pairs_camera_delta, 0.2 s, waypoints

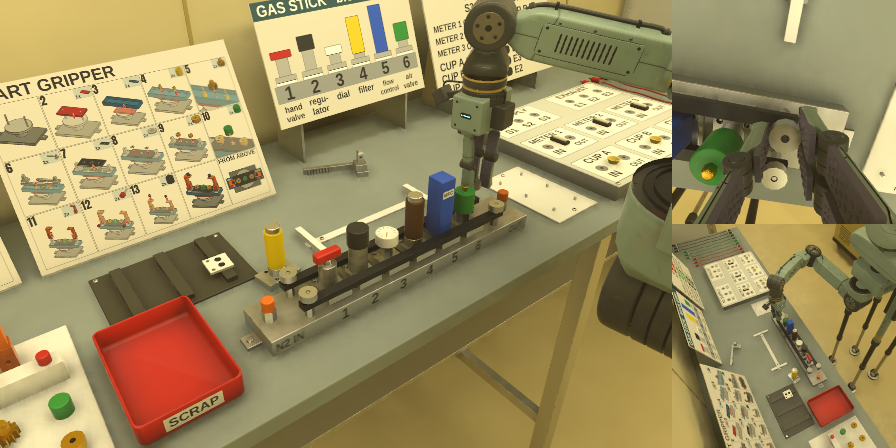R 225 -75 894, 4 84 55, 70 -41 58, 22. Base. Camera 526, -4 -84 -55

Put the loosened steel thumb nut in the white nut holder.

position x=+4 y=-18 z=+0 rotation rx=+0.6 ry=+13.3 rz=+8.7 grip=-9 | base forward=+0 left=+0 turn_left=+0.0
